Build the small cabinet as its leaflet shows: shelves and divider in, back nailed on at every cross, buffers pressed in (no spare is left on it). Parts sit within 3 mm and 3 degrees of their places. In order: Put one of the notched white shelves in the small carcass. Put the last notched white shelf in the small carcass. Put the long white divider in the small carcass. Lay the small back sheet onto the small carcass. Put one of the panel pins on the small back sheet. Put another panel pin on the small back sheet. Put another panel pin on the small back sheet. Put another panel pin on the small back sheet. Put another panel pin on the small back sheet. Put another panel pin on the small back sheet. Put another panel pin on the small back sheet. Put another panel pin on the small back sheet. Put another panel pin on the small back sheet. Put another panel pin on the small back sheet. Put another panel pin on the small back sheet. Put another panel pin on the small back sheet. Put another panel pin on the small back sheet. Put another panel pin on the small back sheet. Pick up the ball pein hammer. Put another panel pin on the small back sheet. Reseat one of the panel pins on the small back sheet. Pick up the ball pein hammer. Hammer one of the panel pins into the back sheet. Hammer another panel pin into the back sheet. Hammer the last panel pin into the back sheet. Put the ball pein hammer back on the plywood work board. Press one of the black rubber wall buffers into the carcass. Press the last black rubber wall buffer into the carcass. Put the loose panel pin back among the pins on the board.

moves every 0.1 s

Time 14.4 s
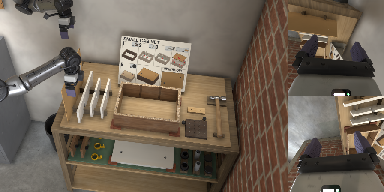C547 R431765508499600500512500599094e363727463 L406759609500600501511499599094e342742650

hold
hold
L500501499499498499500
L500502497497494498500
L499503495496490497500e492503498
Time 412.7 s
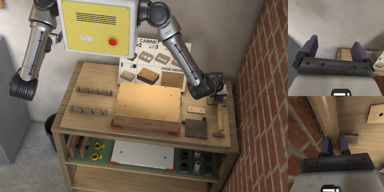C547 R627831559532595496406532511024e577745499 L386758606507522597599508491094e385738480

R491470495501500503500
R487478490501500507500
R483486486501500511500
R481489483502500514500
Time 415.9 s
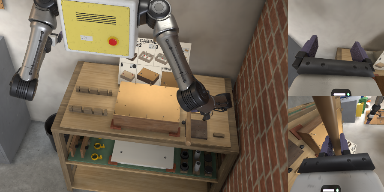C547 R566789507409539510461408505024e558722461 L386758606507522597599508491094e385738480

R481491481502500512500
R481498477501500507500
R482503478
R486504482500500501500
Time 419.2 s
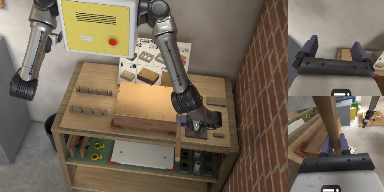C547 R556805495405528511472404503024e554730464 L386758606507522597599508491094e385738480

R500501499
hold
R500500500
hold
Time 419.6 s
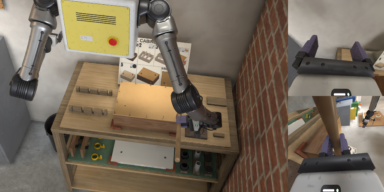C547 R556805495405528511472404503024e554730464 L386758606507522597599508491094e385738480

hold
R501500500
hold
hold
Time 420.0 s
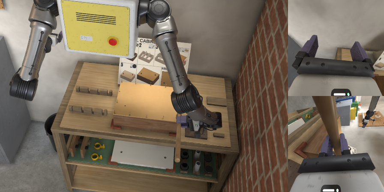C547 R556805495405528511473404503024e554731464 L386758606507522597599508491094e385738480

hold
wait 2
R500469501
R499443502
R500450500
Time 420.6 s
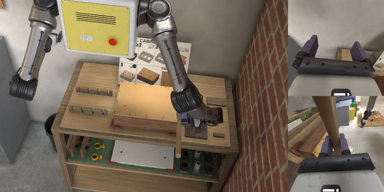C547 R556794496405529511472404503024e552723459 L386758606507522597599508491094e385738480

R500485500
R499531502501500502500
R499560500
R499549501
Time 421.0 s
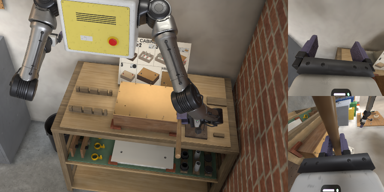C547 R556798496404527511473404503024e553729463 L386758606507522597599508491094e385738480

R500514500
R502470498
R501441498
R502450499
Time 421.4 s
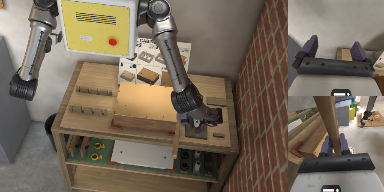C547 R556795496405528510472404503024e553724459 L386758606507522597599508491094e385738480

R501478500
hold
hold
hold
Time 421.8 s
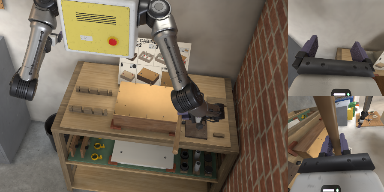C547 R556790496404527511473404503024e552720457 L386758606507522597599508491094e385738480

hold
hold
R505496505
R510494512
R517494519500500498500
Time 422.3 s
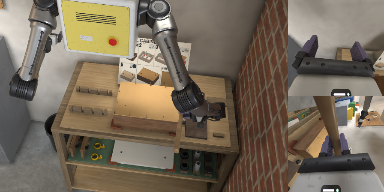C547 R558789498404527511473404503024e554720458 L386758606507522597599508491094e385738480

R520496521500500496500
R520501520500500492500
R519507519500500489500
R518511518499500487500
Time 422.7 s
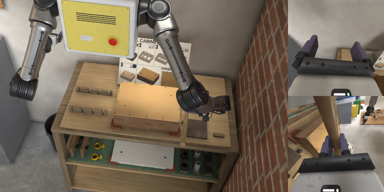C547 R566789506408537510463407504024e558722461 L386758606507522597599508491094e385738480

R519511518499500486500
R519511517499500485500
R519511517499500485500
R519512517499500486500
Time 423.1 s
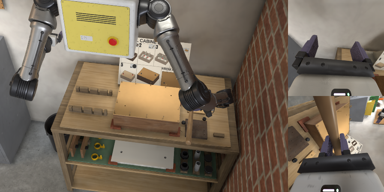C547 R573795513417555509445417507024e561723463 L386758606507522597599508491094e385738480

R520512518499500486500
R520511518499500486500
R519510517499500486500
R519510517500500485500e499512507
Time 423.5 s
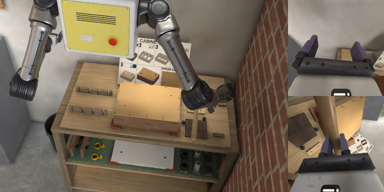C547 R580799519428569507432427508024e564725466 L386758606507522597599508491094e385738480

R519510517499500485500e493518508
R519510517499500486500
R520510517499500486500
R521510517499500485500
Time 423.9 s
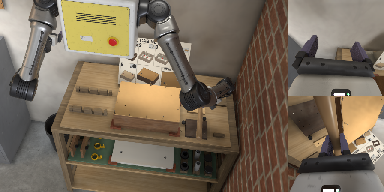C547 R589804527445583506417445510024e564731470 L386758606507522597599508491094e385739480

R520509517499500485500
R519509517499500486500
R520510517499500486500
R520510517499500486500
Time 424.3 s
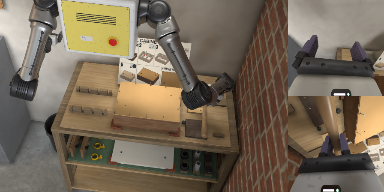C547 R597809534463593503408463511024e567734474 L386758606507522597599508491094e385739480

R520509517499500485500
R520508518500500485500
R520508517499500486500
R520508518499500486500
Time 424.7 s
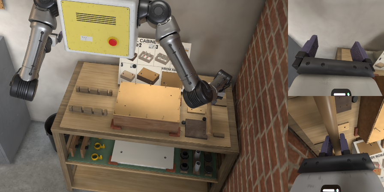C547 R605813541483598501402483512024e569737478 L386758606507522597599508491094e385739480

R520508518499500486500
R520508517499500485500
R519508516499500485500
R519508517499500485500
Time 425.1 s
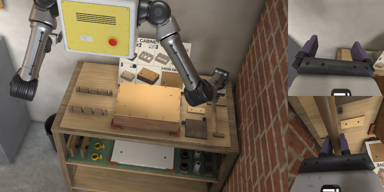C547 R613818548503600499401503512024e571740484 L386758606507522597599508491094e385739480

R520508518499500486500
R521507518499500486500
R521508517499500486500
R518511515499500487500
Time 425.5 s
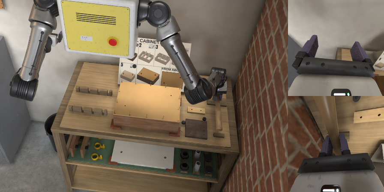C547 R621821555522597497403523512024e572745491 L386758606507522597599508491094e385739480

R515516513500500490500
R512523509500500494500
R509529505
R506532503
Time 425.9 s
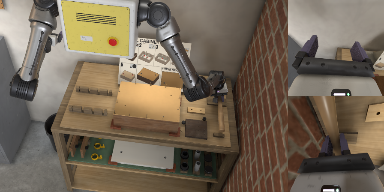C547 R627831559532595496406532511024e571750500 L386758606507522597599508491094e385739480

R505532503
R504526503
R504518502
R502508500
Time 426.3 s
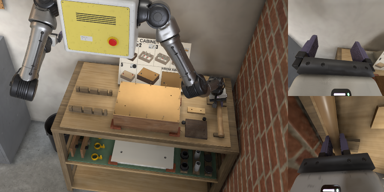C547 R629842560531595496406532511024e571754508 L386758606507522597599508491094e385739480

R501502500
hold
hold
hold
R501501500
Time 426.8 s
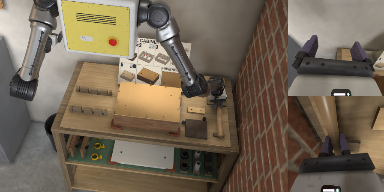C547 R629843560531595496406532511024e571754509 L386758606507522597599508491094e385739480

R501503500
R500504500
R500503501
R500503500
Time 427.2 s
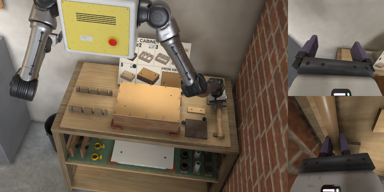C547 R629845560531595495406532511024e571755510 L386758606507522597599508491094e385739480

R500503501
R500503501
R500502500
R501501500
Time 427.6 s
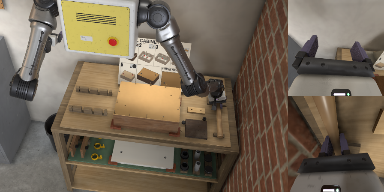C547 R629847560531595495406532511024e571755512 L386758606507522597599508491094e385739480

R500500500501500499500
hold
R500499501
hold
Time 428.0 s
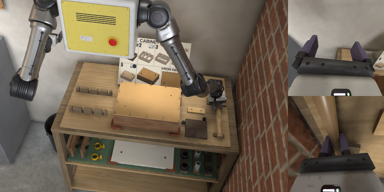C547 R629847560532595496406532511024e570755512 L386758606507522597599508491094e385739480

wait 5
R501498500
hold
hold
R501500501500500500507
R501501501
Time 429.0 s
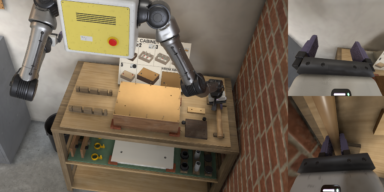C547 R629847560532595496406532511024e570755512 L386758606507522597599508491094e385739480

R500501501
R500501500
hold
R500501499500500500507
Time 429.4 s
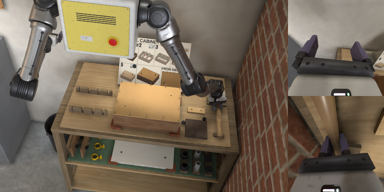C547 R629848560532595496406532511024e571756513 L386758606507522597599508491094e385739480

hold
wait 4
R500501500500500500515
R500500500500500500512
hold
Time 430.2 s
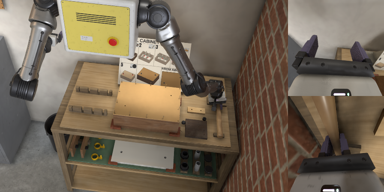C547 R629848560532595496406532511024e570756513 L386758606507522597599508491094e385739480

hold
hold
hold
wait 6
R499500500
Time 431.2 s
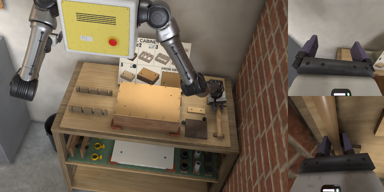C547 R629848560532595496406532511036e570756513 L386758606507522597599508491094e385739480

hold
hold
hold
R498493500
R495485500
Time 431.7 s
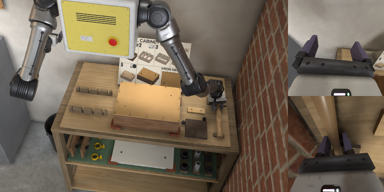C547 R629847560532595496406532511036e570755512 L386758606507522597599508491094e385739480

R492477500
R491474500e496495479
R492476501
R494483500
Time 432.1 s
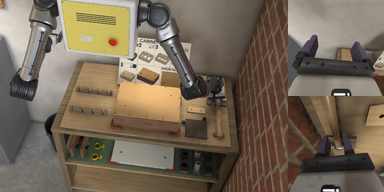C547 R625837560532595496406532511036e569753504 L386758606507522597599508491094e385739480

R497491500
R499497500
hold
hold
hold
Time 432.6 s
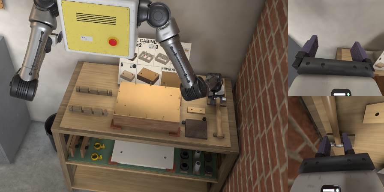C547 R625835560532595496406532511036e569753502 L386758606507522597599508491094e385739480

R495495495500500500503
R490489489500499500500
R487488484499495501500
R487491483498491502496
